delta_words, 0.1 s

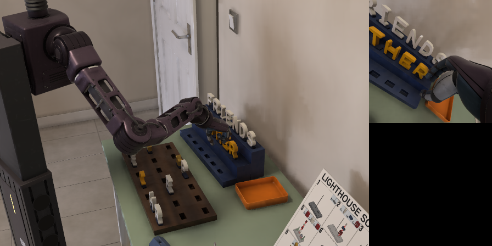R 76 897 1479, 2 99 10, 93 -6 37, 26, tips 13 20 105, 20 59 105, 5 59 105, -8 34 55, -18 33 50. Base. Camera 1063, -2 48 87, 100 4 0

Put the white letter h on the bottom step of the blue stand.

R left 39 down 8 near 29 tipnear 1 open 1t500500500i500500500m500500500r500500499l500500499 B500500500
